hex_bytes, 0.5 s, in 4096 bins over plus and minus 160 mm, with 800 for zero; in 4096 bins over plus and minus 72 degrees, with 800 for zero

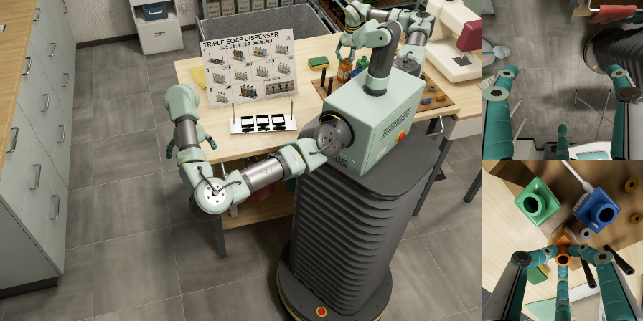R 443 1105 1623, 0 100 0, -74 0 -68, 21, tips 0 -17 147, 16 10 147, -17 10 147. L -185 914 842, 0 100 0, 72 0 69, 142, tips 0 82 147, 71 -41 147, -71 -41 147. Base. Camera 1231, -3 74 67, 100 4 0

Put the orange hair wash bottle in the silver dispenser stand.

7F880D6D7800800800FD580090D7686B6742725944744729800800800800800800000800800800800800800800800800800800800
